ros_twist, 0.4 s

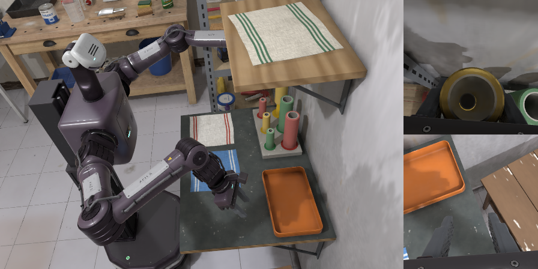R 545 -366 215, 48 -13 -87, -26 -97 0, 45. L 789 237 231, 59 3 -81, 4 -100 0, 55. Base. Camera 509 -890 1114, -7 69 -72, 99 -2 -12

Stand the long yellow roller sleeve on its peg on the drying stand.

right_twist: {linear: {x: 0.000, y: 0.000, z: 0.000}, angular: {x: 0.00, y: 0.00, z: 0.00}}
right_gripper: {position: 0.045}
left_twist: {linear: {x: 0.000, y: -0.001, z: -0.026}, angular: {x: 0.00, y: 0.00, z: 0.00}}
left_gripper: {position: 0.050}
cmd_vel: {linear: {x: 0.000, y: 0.000}, angular: {z: 0.000}}
